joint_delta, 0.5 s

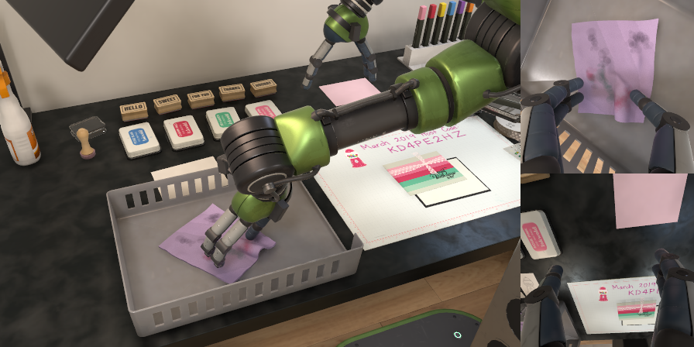R joints -30 12 80 36 -71 115, 482 86 99, 2 2 -100, -2 -100 -2, 126, tips 0 -75 146, 12 74 147, -12 74 147. L joints 85 -28 106 28 -95 24, 171 418 30, 18 33 -93, 48 -85 -21, 66, tips 0 42 146, 12 -41 147, -12 -41 146. Torso joints 706. Camera -361 566 623, 73 -26 -63, -34 -94 0

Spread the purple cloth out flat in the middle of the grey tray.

L510498500493498490501t500500499i500500500m500499500
